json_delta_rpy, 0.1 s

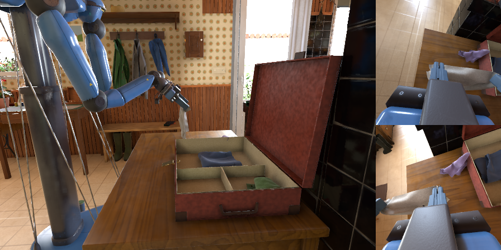R 554 87 212, 72 4 -69, -4 -99 -10, 2. L 563 265 212, 72 -10 -69, -4 -99 10, 2. Base. Camera 505 -1019 388, 5 97 -24, 100 -6 -2

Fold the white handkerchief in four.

{"right": {"position": {"x": 3.9, "y": -7.2, "z": 8.5}, "rotation": {"roll": 0.0, "pitch": -0.8, "yaw": 0.5}, "grip": 0.06}, "left": {"position": {"x": 2.8, "y": -6.9, "z": 8.7}, "rotation": {"roll": -0.4, "pitch": -0.8, "yaw": 0.7}, "grip": 0.00}}
